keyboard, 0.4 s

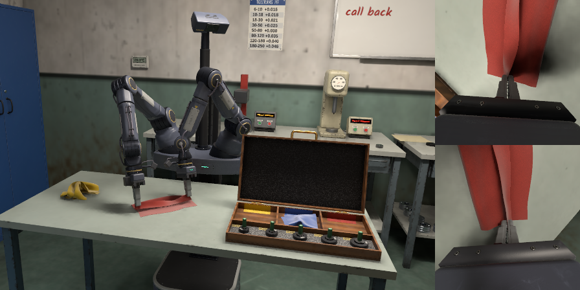R -309 603 1386, 15 96 -25, 49 -29 -82, 2. L -109 603 1505, 15 96 -25, -49 29 82, 2. Base. Camera 636, 1 24 97, 100 -3 0

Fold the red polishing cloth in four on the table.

R> a2 f11 w1 i7 j4 x2 L> a1 f12 w2 i7 j4 x2
